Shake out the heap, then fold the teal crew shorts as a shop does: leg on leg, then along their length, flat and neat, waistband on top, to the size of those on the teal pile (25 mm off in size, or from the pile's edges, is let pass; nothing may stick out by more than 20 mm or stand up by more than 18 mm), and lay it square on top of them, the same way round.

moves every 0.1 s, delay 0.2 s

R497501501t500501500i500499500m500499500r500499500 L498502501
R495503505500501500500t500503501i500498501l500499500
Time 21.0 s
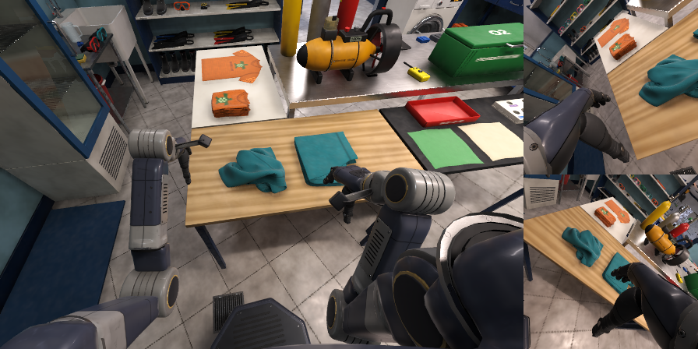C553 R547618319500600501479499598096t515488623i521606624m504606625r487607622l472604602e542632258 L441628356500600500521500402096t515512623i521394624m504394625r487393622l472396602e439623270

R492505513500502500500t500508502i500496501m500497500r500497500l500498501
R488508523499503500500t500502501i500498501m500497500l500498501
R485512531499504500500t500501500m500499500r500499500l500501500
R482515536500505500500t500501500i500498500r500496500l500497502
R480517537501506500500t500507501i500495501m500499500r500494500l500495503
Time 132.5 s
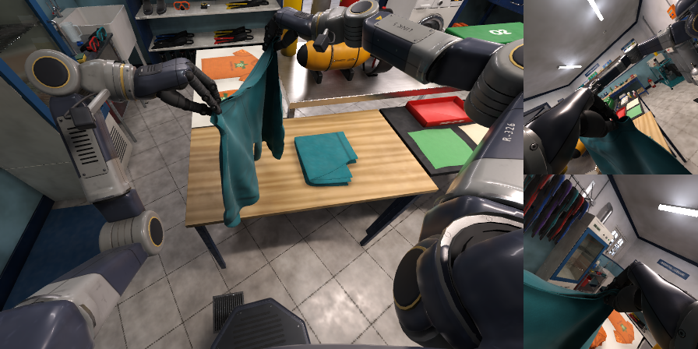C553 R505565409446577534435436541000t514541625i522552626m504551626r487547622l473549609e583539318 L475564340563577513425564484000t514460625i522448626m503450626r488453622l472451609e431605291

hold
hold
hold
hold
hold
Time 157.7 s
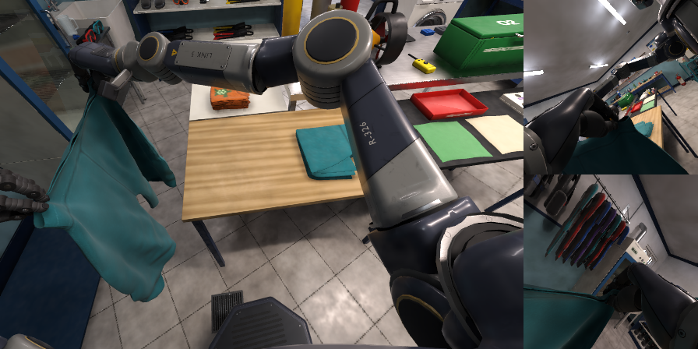C553 R401567365438576520428435524000t514541625i522552626m504552626r488547622l473549609e520534324 L416566288567566535441575470000t514460625i522448626m503450626r488454622l472451609e396616239

R498522502e512514502 L498521501e501521498
R498521502e512513502 L498521501e501521499
R498521502e511514502 L498522501e502522499
R497522502e511515502 L498522501e502522499
R497521503e511514502 L498521501e500521499
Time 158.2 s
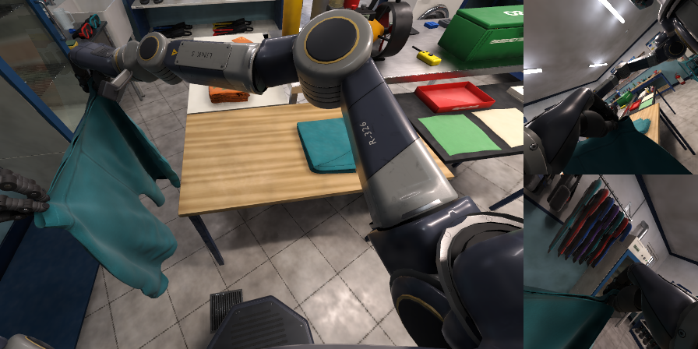C553 R401566365438576520427435524000t514541625i522552626m504552626r488547622l473549609e520535324 L416566288567566535441575470000t514460625i522448626m503450626r488454622l472451609e396617239

R497521503e511514501 L498521501e500521498
R498520502e511513501 L498520500e500520499
R498516502e511510500 L498515500e497518500
R498509502e510503500 L498509501e497511499
R497504502
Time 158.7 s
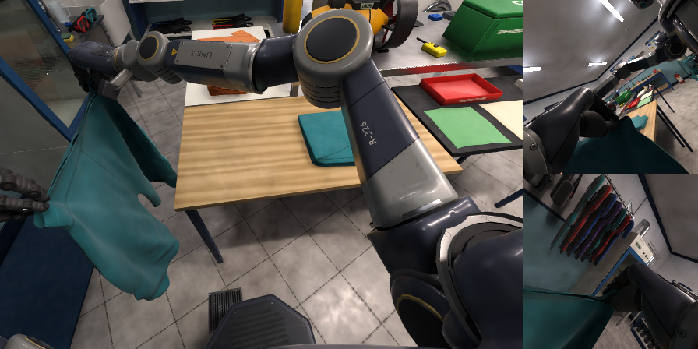C553 R401566365438576520427435524000t514541625i522552626m504552626r488547622l473549609e520535324 L417566288567566535441575470000t514460625i522448626m503450626r488454622l472451609e396617239

hold
hold
hold
hold
hold
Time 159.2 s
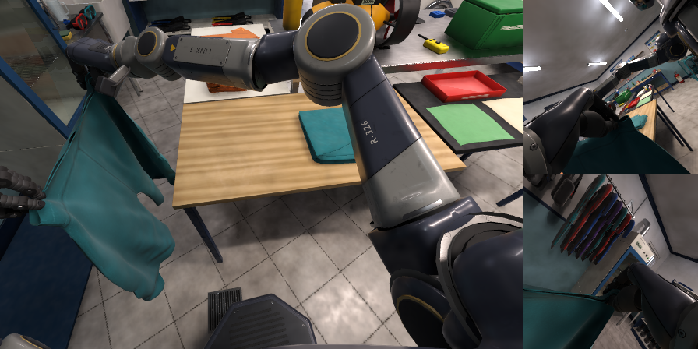C553 R401565365438576520427435524000t514541625i522552626m504552626r488547622l473549609e520533323 L417564288567566535441575470000t514460625i522448626m503450626r488454622l472451609e395615239

B504500499
B512500498
B522499497
B531498496
B538498495
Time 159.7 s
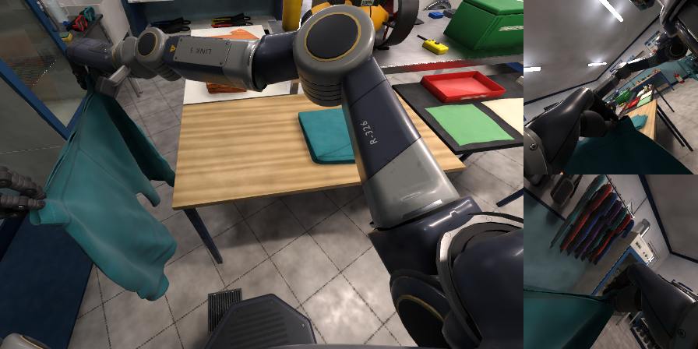C553 R401564365438576520428435523000t514541625i522552626m504552626r488547622l473549609e519533325 L416564288567566535441575470000t514460625i522448626m503450626r488454622l472451609e394615241

B543499495
R499498500 B548499494
B552498493
B554497492
B554497491
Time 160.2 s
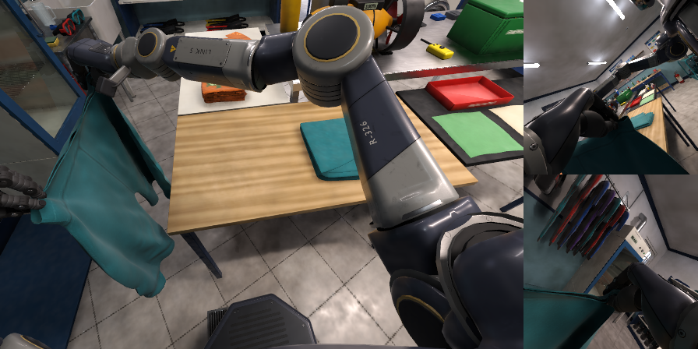C553 R401565365438576520427435524000t514541625i522552626m504552626r488547622l473549609e520533323 L417565288567566535441575470000t514460625i522448626m503450626r488454622l472451609e395615238

B552497492
B549498493
B545498492
B537499494
B529500496
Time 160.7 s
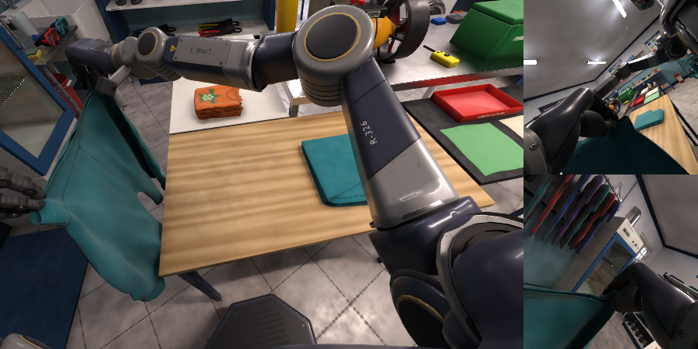C553 R401565365438576520428435524000t514541625i522552626m504552626r488547622l473549609e519533326 L416565288567566535441575470000t514460625i522448626m503450626r488454622l472451609e394615241

B521500497
B511499498
R505495490
hold
hold
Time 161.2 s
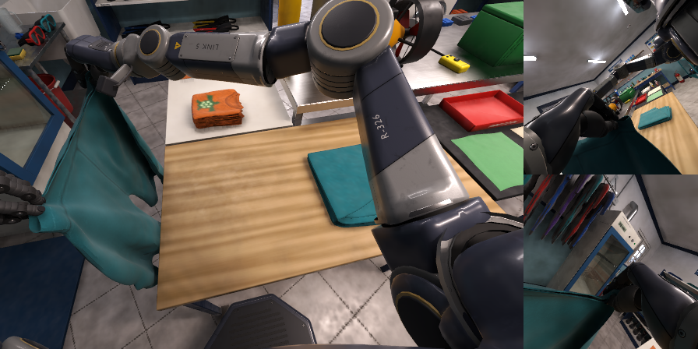C554 R404564361438576519428435524000t514541625i522552626m504552626r488547622l473549609e526529317 L420564283566566534441575469000t514460625i522448626m503450626r488454622l472451609e397615232

hold
hold
hold
hold
R499499497
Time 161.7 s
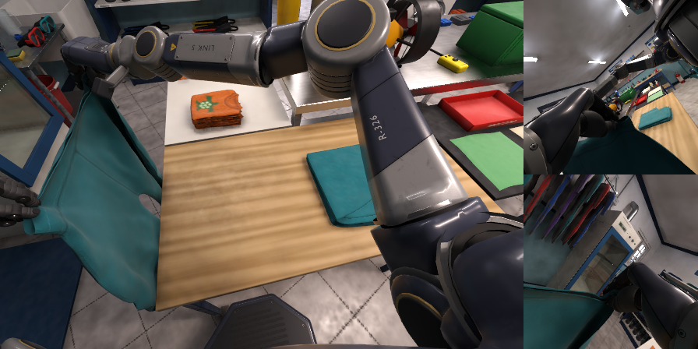C554 R403565360439577519427436524000t514541625i522552626m504552626r488547622l473549609e525529318 L418565283567566535442575470000t514460625i522448626m503450626r488454622l472451609e398615232

hold
hold
R500500498
L500500498
R500500498
